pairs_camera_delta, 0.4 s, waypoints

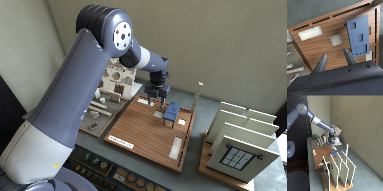R 62 43 780, -1 76 65, 92 27 -30, 56. Base. Camera 660, 1 -76 -65

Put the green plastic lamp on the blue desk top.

position x=-106 y=-13 z=+18 rotation rx=+0.0 ry=-0.2 rz=+0.2 grip=-12
